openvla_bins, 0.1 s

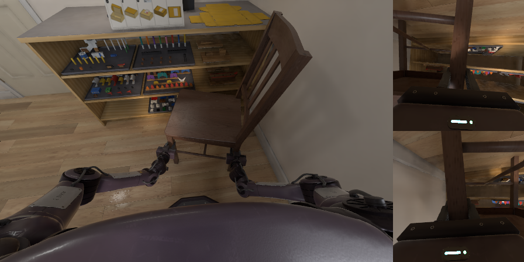R 249 119 854, 18 -52 84, -98 -8 16, 34. L -168 81 873, 15 -53 83, -99 -13 10, 32. Base. Head -6 54. Camera 1081, 0 -58 -82

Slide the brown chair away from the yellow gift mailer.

128 128 128 128 128 128 0 128 128 128 128 128 128 0 128 142 128 128 128
